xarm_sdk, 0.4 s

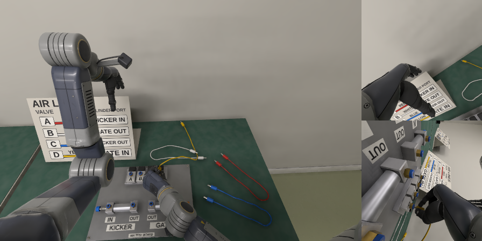R 405 71 76, 84 -16 -52, 21 98 4, 0, tips 19 36 123, 16 56 125, 7 45 62, -10 43 56, -22 42 51. L 560 194 344, 0 0 -100, -100 0 0, 96, tips 15 12 123, 21 -106 124, 4 -106 125, -13 -107 122, -28 -104 102. Base. Camera 112 -3 695, 68 -3 -74, -5 -100 0
right.set_servo_cartesian([404.8, 71.3, 76.1, 175.1, 58.3, 163.5])
right.set_gripper_position(0)
right.move_thumb(18.7, 36.0, 123.4)
right.move_index(16.0, 55.9, 125.2)
right.move_middle(6.7, 44.8, 62.4)
right.move_ring(-10.3, 43.5, 56.0)
right.move_little(-22.1, 41.8, 50.8)
left.set_servo_cartesian([559.6, 194.1, 343.5, 179.9, 0.0, -90.0])
left.set_gripper_position(850)
left.move_thumb(15.0, 12.0, 123.1)
left.move_index(21.1, -105.7, 124.2)
left.move_middle(4.0, -106.2, 125.3)
left.move_ring(-12.6, -106.9, 121.5)
left.move_little(-28.2, -104.4, 102.2)
base.move(0.0, 0.0, 0.0)

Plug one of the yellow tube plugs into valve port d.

right.set_servo_cartesian([405.1, 71.1, 76.4, 175.2, 58.2, 163.6])
right.move_thumb(20.4, 49.6, 119.3)
right.move_index(18.4, 41.4, 119.4)
right.move_middle(6.7, 44.8, 63.4)
right.move_ring(-10.6, 42.9, 56.5)
right.move_little(-21.5, 41.8, 51.2)
left.set_servo_cartesian([559.6, 194.1, 343.3, 179.9, 0.1, -90.0])
base.move(0.0, 0.1, 0.0)
